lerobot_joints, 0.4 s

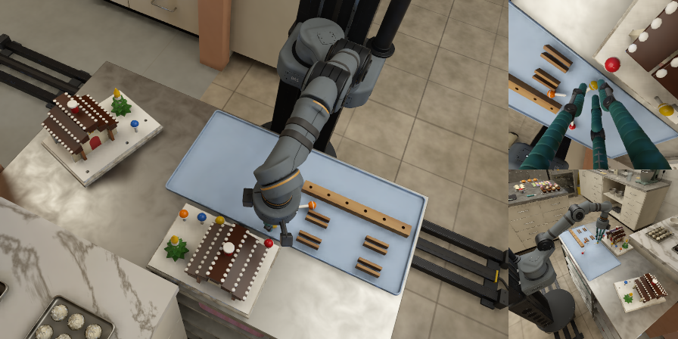R joints -43 44 53 49 -32 106 65, 607 108 48, -18 3 -98, 97 -16 -18, 27. Torso joints 653. Base. Camera 1061 177 1008, -50 -16 -85, -43 90 8
{"j1.pos": -43.5, "j2.pos": 44.5, "j3.pos": 53.1, "j4.pos": 49.4, "j5.pos": -32.3, "j6.pos": 106.3, "j7.pos": 64.5, "grip.pos": 21, "t1.pos": 652.9, "forward.pos": 0.0, "left.pos": 0.0, "turn_left.pos": 0.0}

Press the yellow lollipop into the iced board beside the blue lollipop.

{"j1.pos": -47.2, "j2.pos": 49.2, "j3.pos": 53.9, "j4.pos": 51.7, "j5.pos": -30.1, "j6.pos": 101.1, "j7.pos": 66.0, "grip.pos": 21, "t1.pos": 652.9, "forward.pos": 0.0, "left.pos": -0.1, "turn_left.pos": 0.0}
